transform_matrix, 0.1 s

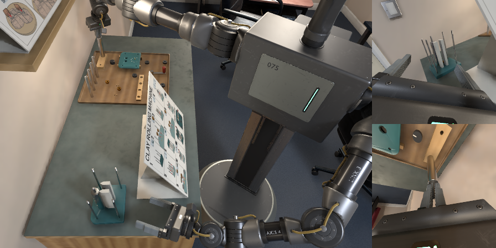R 27 -988 158, -11 -39 -91, 96 -28 0, 7. L 600 -182 121, 29 -96 0, -83 -25 -50, 110. Base. Camera 808 41 920, -56 -31 -77, -56 83 7
right matrix: 0.260 0.959 -0.114 0.027 0.876 -0.283 -0.390 -0.988 -0.407 0.002 -0.914 0.158; gripper: 0.007
left matrix: -0.480 -0.829 0.287 0.600 -0.140 -0.250 -0.958 -0.182 0.866 -0.499 0.004 0.121; gripper: 0.110
base: 0.000 0.000 0.000

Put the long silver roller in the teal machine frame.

right matrix: 0.260 0.959 -0.114 0.027 0.876 -0.283 -0.390 -0.987 -0.406 0.002 -0.914 0.158; gripper: 0.000
left matrix: -0.480 -0.829 0.287 0.600 -0.140 -0.250 -0.958 -0.182 0.866 -0.500 0.004 0.121
